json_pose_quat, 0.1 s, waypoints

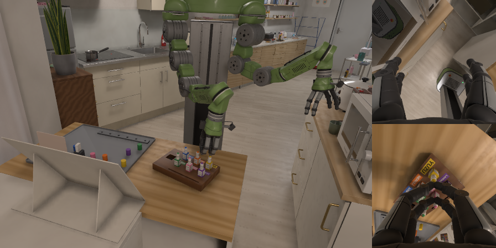R 592 -12 118, 2 -14 -99, 98 21 -1, 0, tips 19 -6 148, 18 7 148, -18 6 147, -18 -6 147. L 391 510 253, 15 15 -98, 46 -89 -6, 126, tips 18 74 147, 18 -74 147, -18 -74 147, -18 74 147. Base. Camera 1491 -75 672, -90 -3 -43, -5 100 4
{"right": {"position": [0.592, -0.012, 0.118], "rotation": [0.052, 0.628, 0.775, -0.048], "gripper": 0.000, "thumb": [0.019, -0.006, 0.148], "index": [0.018, 0.007, 0.148], "middle": [-0.018, 0.006, 0.147], "ring": [-0.018, -0.006, 0.147]}, "left": {"position": [0.391, 0.510, 0.253], "rotation": [0.054, -0.967, -0.232, -0.089], "gripper": 0.126, "thumb": [0.018, 0.074, 0.147], "index": [0.018, -0.074, 0.147], "middle": [-0.018, -0.074, 0.147], "ring": [-0.018, 0.074, 0.147]}, "base": [0.000, 0.000, 0.000]}

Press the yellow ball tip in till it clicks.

{"right": {"position": [0.592, -0.010, 0.110], "rotation": [0.057, 0.628, 0.775, -0.046], "thumb": [0.019, 0.011, 0.139], "index": [0.018, -0.016, 0.135], "middle": [-0.018, -0.015, 0.135], "ring": [-0.018, 0.015, 0.135]}, "left": {"rotation": [0.053, -0.968, -0.229, -0.090]}, "base": [0.000, -0.001, -0.001]}
